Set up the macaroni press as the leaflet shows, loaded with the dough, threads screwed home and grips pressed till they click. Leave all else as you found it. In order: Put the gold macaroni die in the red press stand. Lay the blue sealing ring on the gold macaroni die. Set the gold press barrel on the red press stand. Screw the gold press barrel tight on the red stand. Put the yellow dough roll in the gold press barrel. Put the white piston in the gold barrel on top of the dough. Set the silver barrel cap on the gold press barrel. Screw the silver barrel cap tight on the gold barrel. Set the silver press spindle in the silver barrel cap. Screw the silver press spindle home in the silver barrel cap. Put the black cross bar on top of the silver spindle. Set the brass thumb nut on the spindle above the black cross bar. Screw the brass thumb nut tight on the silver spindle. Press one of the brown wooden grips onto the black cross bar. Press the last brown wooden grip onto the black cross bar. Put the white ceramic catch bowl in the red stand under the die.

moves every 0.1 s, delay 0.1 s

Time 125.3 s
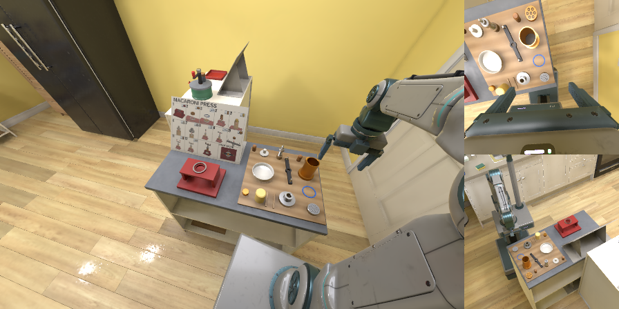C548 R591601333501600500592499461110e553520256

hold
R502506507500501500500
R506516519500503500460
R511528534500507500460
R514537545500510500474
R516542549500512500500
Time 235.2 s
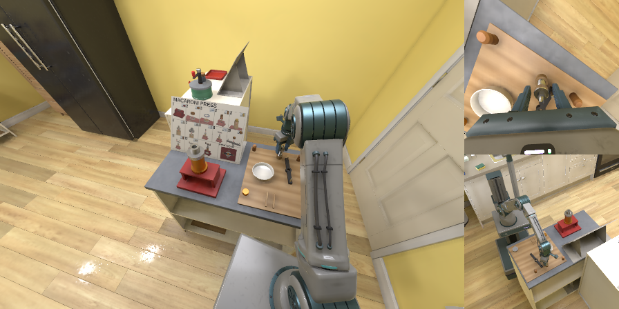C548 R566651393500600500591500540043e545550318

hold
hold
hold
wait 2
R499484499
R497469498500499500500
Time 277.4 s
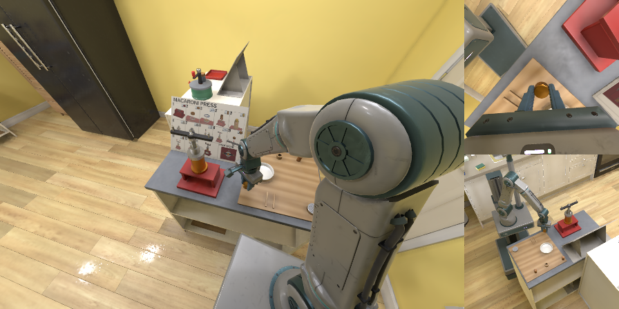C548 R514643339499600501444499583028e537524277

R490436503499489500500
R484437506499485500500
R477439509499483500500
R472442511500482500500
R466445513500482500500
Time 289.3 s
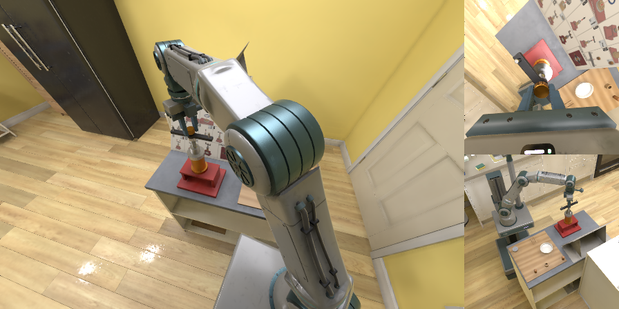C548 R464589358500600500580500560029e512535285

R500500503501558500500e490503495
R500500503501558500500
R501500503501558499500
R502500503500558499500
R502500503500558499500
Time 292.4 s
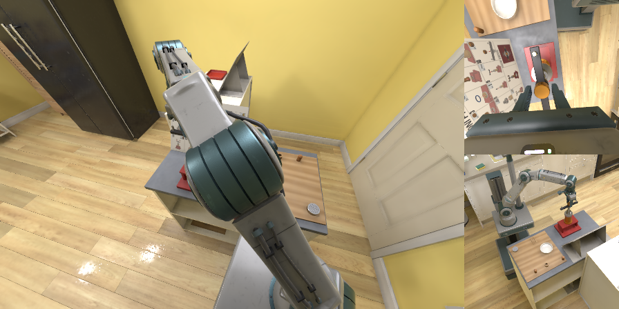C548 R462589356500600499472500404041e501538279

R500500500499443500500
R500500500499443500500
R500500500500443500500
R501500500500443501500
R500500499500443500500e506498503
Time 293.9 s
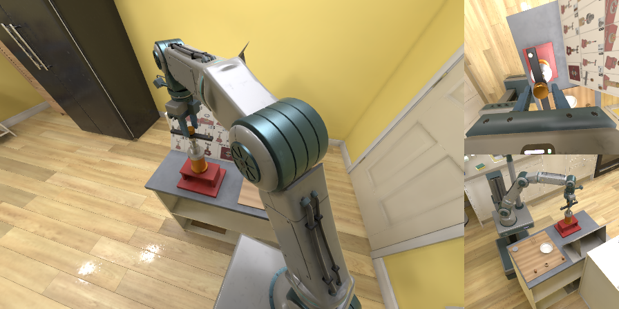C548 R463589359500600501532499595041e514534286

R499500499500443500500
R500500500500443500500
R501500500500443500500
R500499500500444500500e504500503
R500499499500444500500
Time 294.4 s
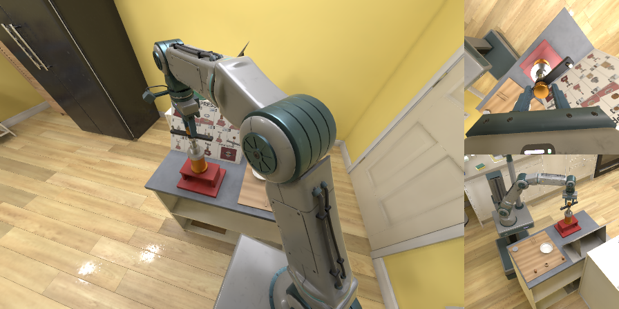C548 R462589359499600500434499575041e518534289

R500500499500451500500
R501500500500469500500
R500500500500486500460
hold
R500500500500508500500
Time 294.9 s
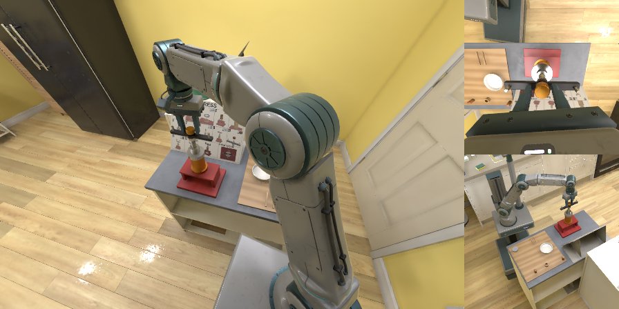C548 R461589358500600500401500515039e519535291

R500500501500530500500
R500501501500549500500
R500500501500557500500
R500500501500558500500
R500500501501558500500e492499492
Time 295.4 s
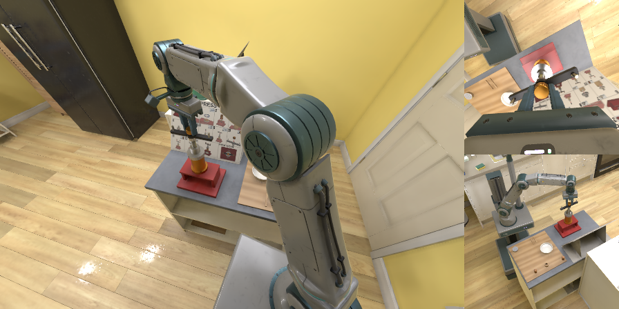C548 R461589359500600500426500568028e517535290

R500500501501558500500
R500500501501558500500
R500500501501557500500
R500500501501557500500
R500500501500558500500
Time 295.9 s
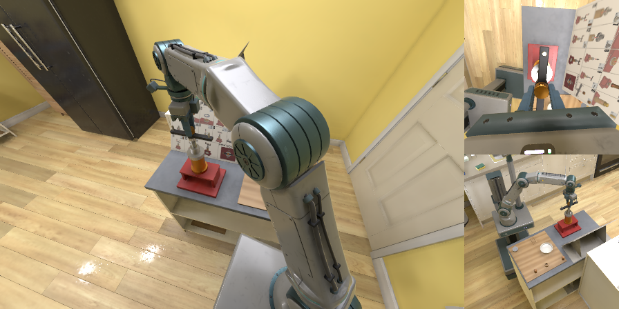C548 R463589359500600500521500598028e514535287

R500500501500558500500
R500500501501558499500e490501493
R501500501500558499500
R501500502500558500500
R501500502500558499500
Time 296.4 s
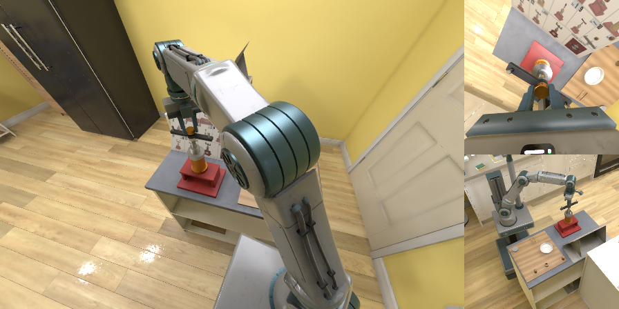C548 R464589358500600500595500530028e510535284

R501500502500558499500
R501500502500558499500
R502500502500558499500e490503494
R502500501500558499500
R502500501500558499500
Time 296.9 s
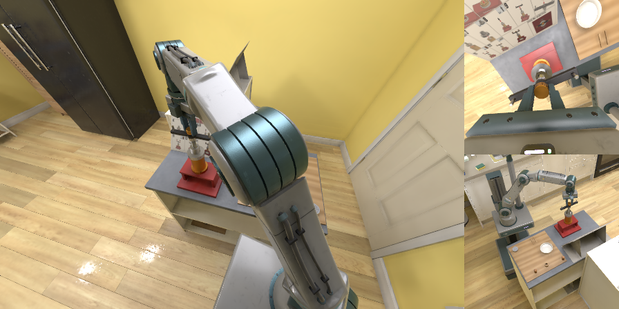C548 R463589357500600499574499433028e507536282

R502500501500558499500
R502500501500558499500
R502500501500558499500
R502500501500549499500e489506496
R502500501500528500500
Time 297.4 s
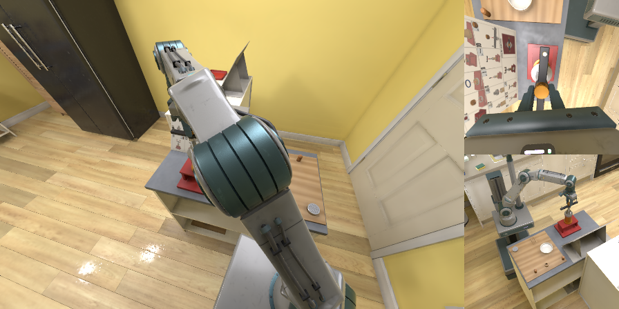C548 R462589356500600499478499402028e502537279

hold
hold
R501500500
hold
hold
hold
R501500500
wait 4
R501500500500500500515
R500500500500500500512
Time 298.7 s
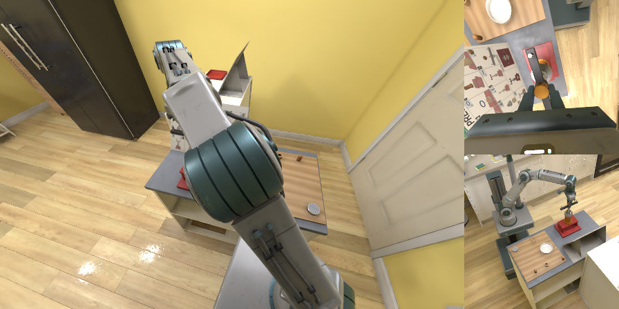C548 R462589356500600500455499411028e501538278

hold
hold
R501500500500489500500
R502500500500468500500
R502500501500451500500
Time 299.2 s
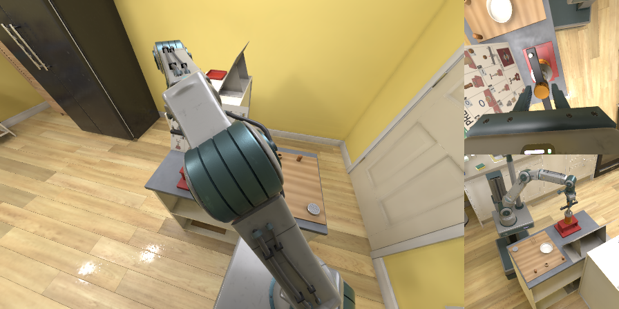C548 R462589356500600500460500408040e501538278

R501500501500444500500
R500500500500443500500
R500499499500443500500
R500499499500443500500
R500500500500444500500
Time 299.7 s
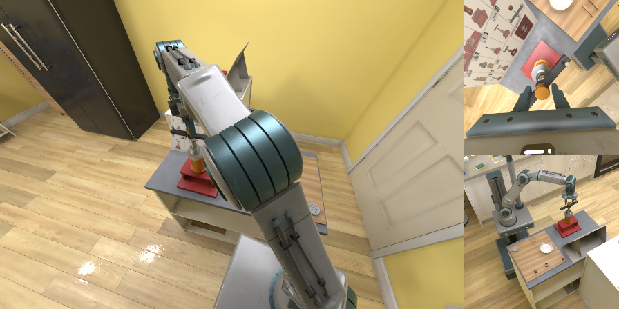C548 R463589357500600500553500415040e506536281

R500500501500444500500e504500504
R501500501500443500500
R500500500500443500500
R501499500500443500500
R500499500500443500500
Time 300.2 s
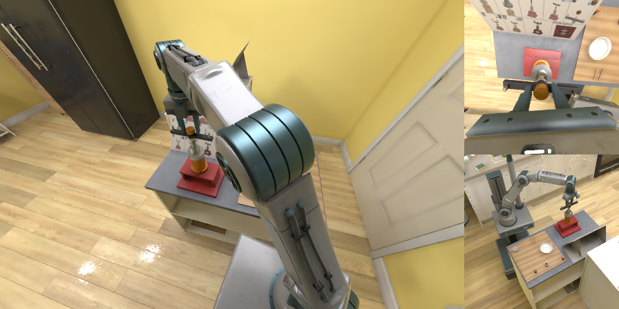C548 R464589358500600500600500502040e510535283

R500500500500443500500
R500501500500444500500
R501500500500444500500
R500500500500443500500
R500500500500443500500e504499503
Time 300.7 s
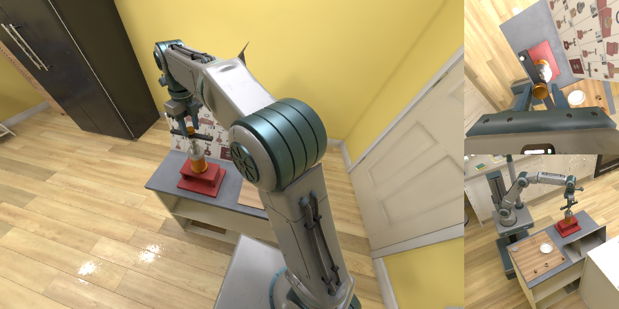C548 R463589359500600500549500587040e514535286

R500500500500443500500
R500500500500443500500
R500499500500453500500
R501499500500472500500
R500500499500488500460
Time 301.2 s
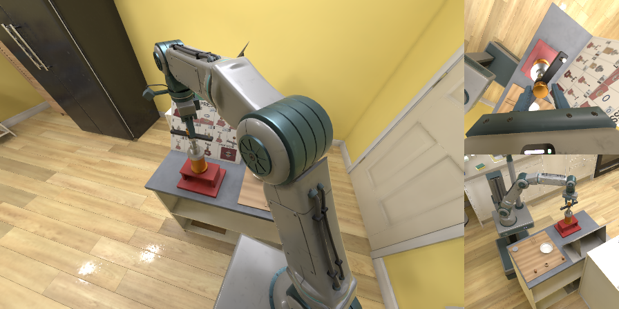C548 R462589359500600500454500589040e516535289

hold
R500500501500510500500
R500501501500532500500
R500501501501549500500
R499501501500557500500
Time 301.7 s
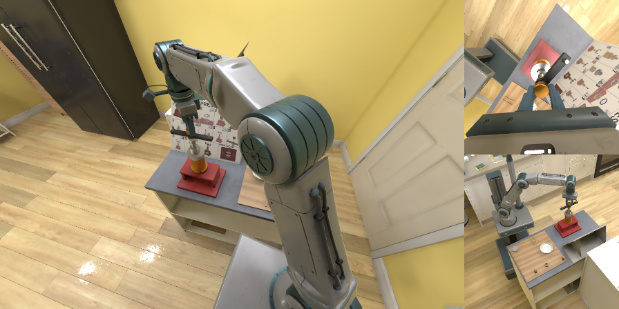C548 R462589359500600500462500593028e516535289

R499500501500558500500e491501494
R499500501501558500500
R499500502501558500500
R499500502500558500500
R500501503500558500500
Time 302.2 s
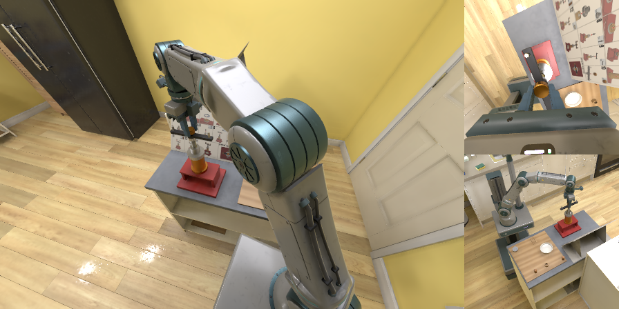C548 R463589359500600500559500580028e513535286

R500501503501558500500
R500501503501559500500
R500501503500559499500e489504495
R501501503500558499500
R501501503501558499500
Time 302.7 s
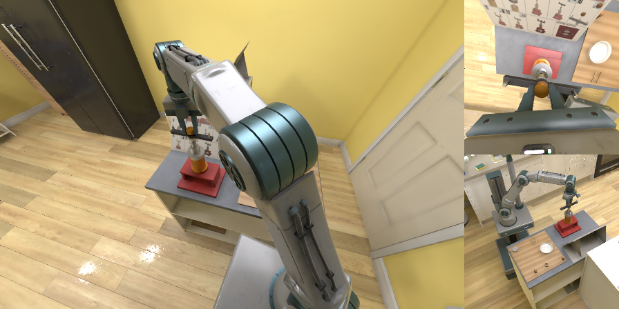C548 R464589357500600499599499489028e509535284

R502501503501558499500
R502501503500559499500
R502501503500559499500
R503501502500558499500e489504495
R503501502500553499500
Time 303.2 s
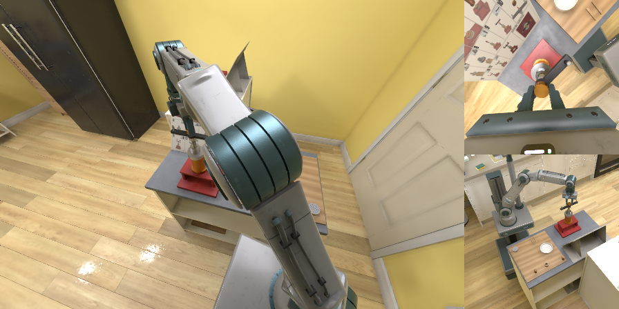C548 R463589356500600499541499409028e505536281

R504501501500543499500
R503500501500534499500
R503500501500531499500
R502500501500531500500
R501500501500531500500
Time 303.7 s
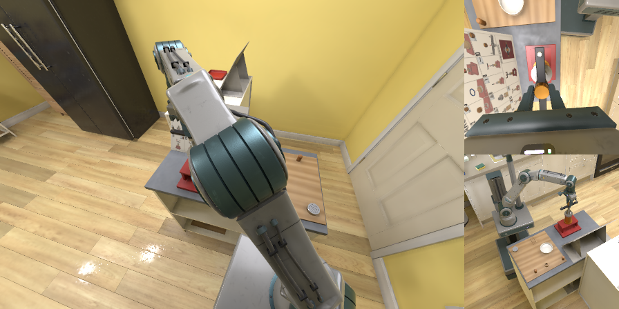C548 R462589356500600499471499404029e501538279

R500500501500526500500
R501500502500515500500
hold
hold
R500500500500500500500
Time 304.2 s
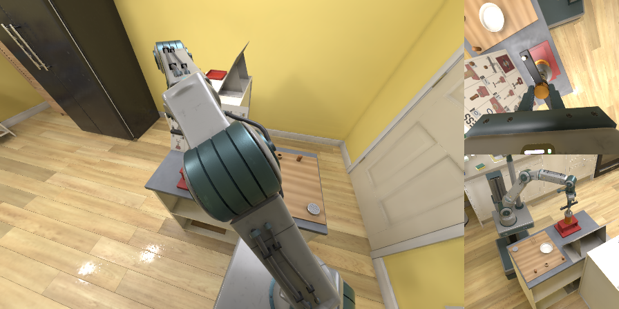C548 R462589357500600499442499419028e500538279

hold
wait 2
R501500500500500500514
hold
R500500500
hold
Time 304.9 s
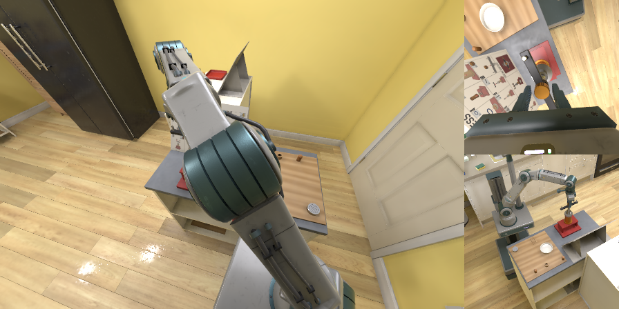C548 R462589356500600499442499419042e500538278

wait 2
R501487501500502500500
R503475503
R512475509501498500500
R523484516501493501500
R536496526501485502500
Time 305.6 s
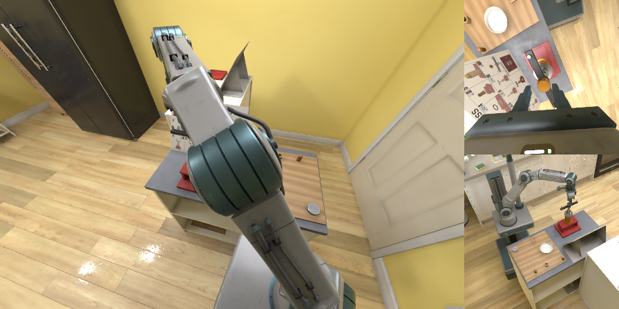C548 R464582358500600500442500419042e501538281

R546506533501477503496
R551515537501472504500
R551519537501470505500
R550522537501469505500
R549523537501469505500
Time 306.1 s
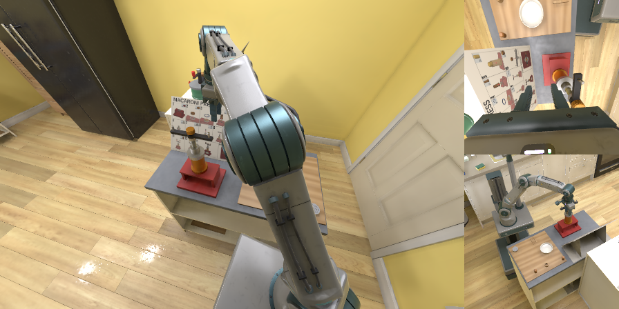C548 R487586375494600500479498402038e512538291

R549525535501469504500
R548528533500468504500
R548530532499468505500
R549532533498469505500
R547535532498471504500
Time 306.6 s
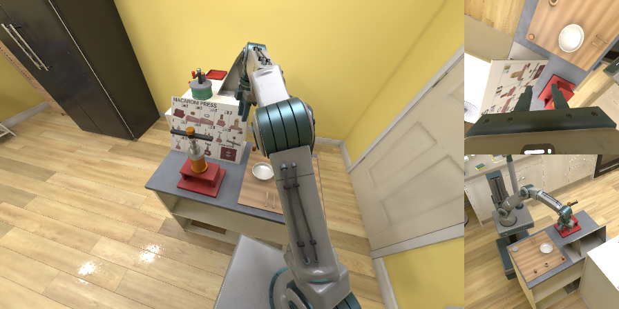C548 R513599393487599494536499407038e524547310

R540538529498475503500
R529537521499482502500
R519533512500490501500
R509525504500496500500e500510506
R502519501500499500500e495505502
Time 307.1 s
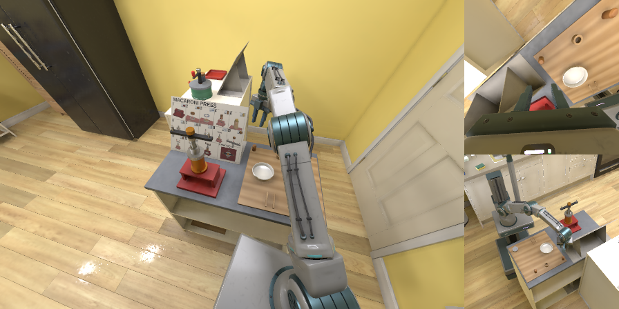C548 R532618406486598485568499427038e536565327

R499513501
R500507500
R501504500
hold
hold
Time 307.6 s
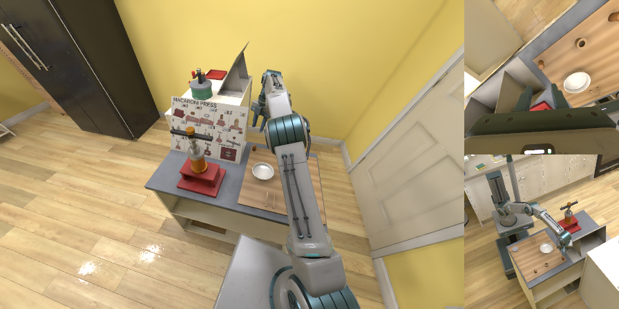C548 R532624407486598485569499428038e535566328

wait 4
R501500499
hold
hold
hold
R501505500501503499500
R501514500502505498500
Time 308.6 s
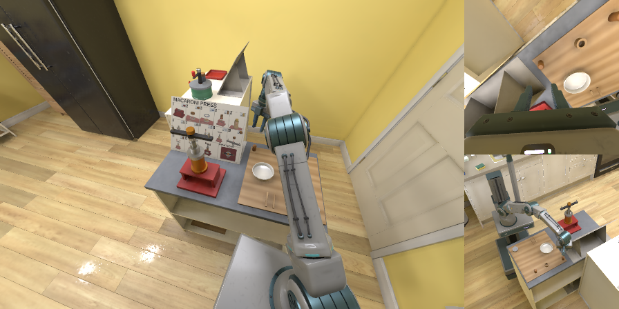C548 R532625407486598485569499428038e535566328

R500532499503507497500
R500548498503509497500
R500555498502509497500
R500552499502508497500
R500542499
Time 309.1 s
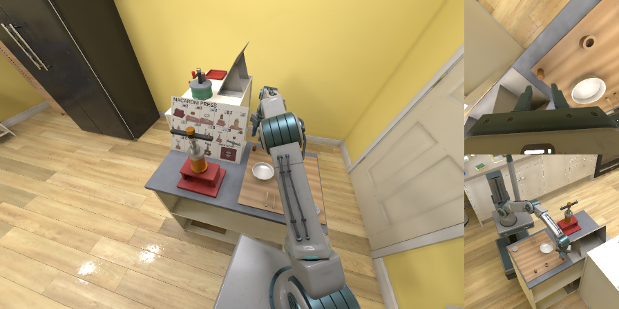C548 R533643406489599491559499419038e530565327

R500532499501502499500
R500522500
R500515501
R500509501
R500505501500500500472
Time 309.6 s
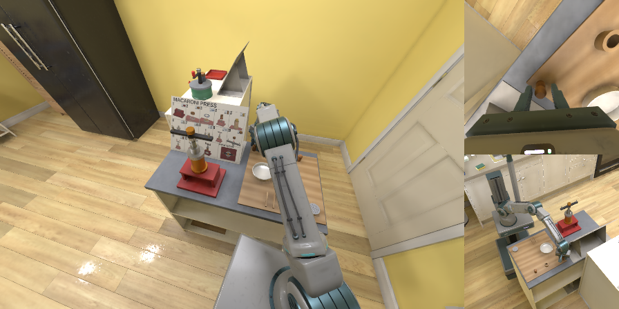C548 R533659406490599493555499416038e528570329

R500502500
hold
hold
hold
hold
R500484500
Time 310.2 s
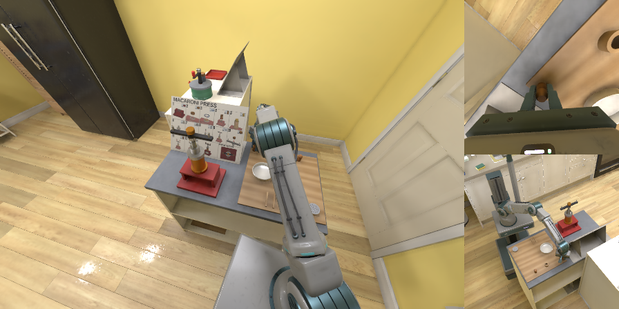C548 R532660406490599493555499416022e528571329

R500466501
R500448501e500483490
R499441499
R493440493500499500500
R487444485
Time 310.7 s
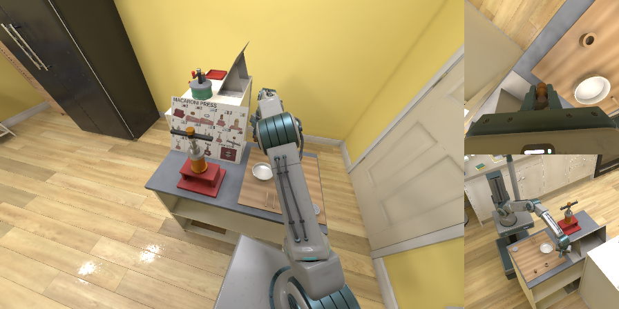C548 R532638406491599493555499416022e529564326

R478448478
R471450473
R466454470500499500500
R463457469500498500500
R461460469499498500500
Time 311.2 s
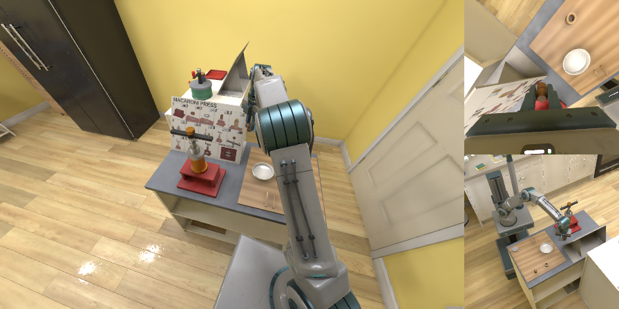C548 R518612393491599494556500417022e524548312

R459461468
R457462469499499500500
R456463470500498500500e487488475
R454465472
R451466473500498500500
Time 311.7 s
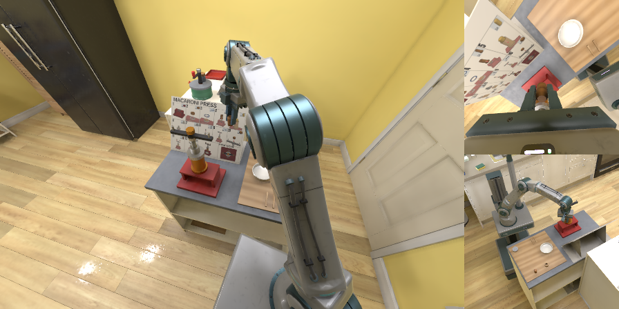C548 R496592377491599493559500419022e519538297

R450468475
R449469477
R446470480499499501500
R445473483499498501500
R451480487
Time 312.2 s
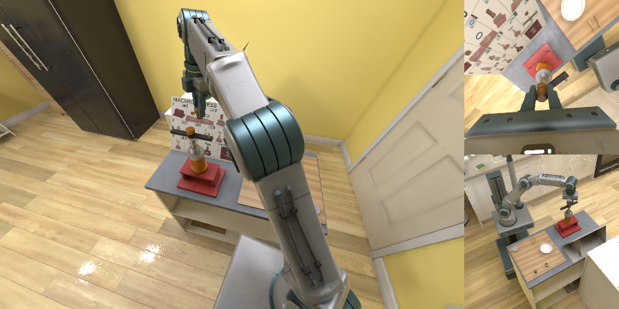C548 R469575364491599492560499420022e511539292

R460487490500498500500
R469496490
R474505490
R480515497
R485522506
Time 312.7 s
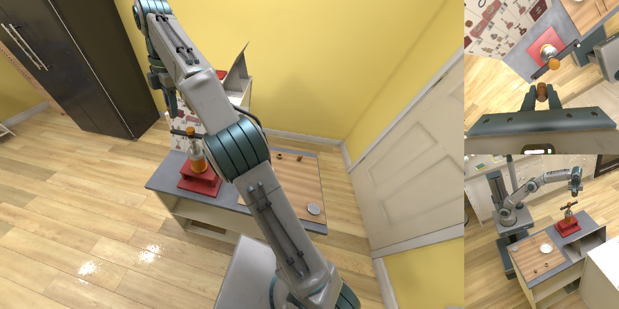C548 R450572358491599492562499422022e501548298

R491523509
R495517505
R499509502
R500505502
R500503502
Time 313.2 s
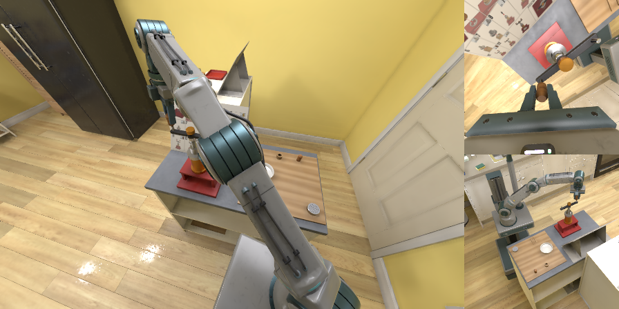C548 R447581361491599492562499422022e499551298

R499502500
hold
R500500500
hold
hold
hold
